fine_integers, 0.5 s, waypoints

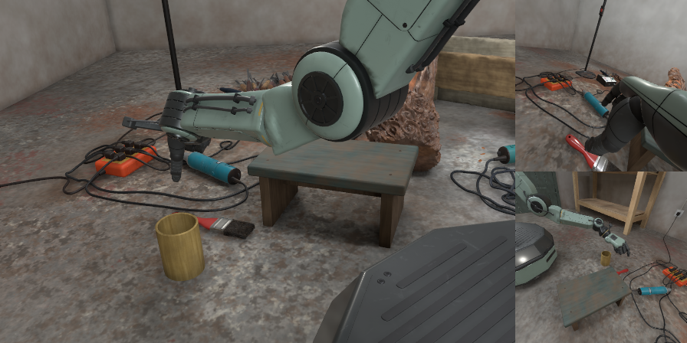R 815 22 193, 43 1 -90, 66 -68 31, 56, tips 20 5 149, 19 107 150, 8 52 89, -13 48 80. Camera -53 385 606, 75 -48 -45, -57 -82 -8
81508,2162,19335,26657,11687,6180,5557,1963,509,14870,1942,10735,14987,818,5218,8906,-1349,4849,7996

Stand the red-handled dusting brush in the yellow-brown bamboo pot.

82235,1415,14565,30712,6119,8665,5564,1954,442,14873,1946,10741,14985,817,5214,8898,-1348,4847,8050
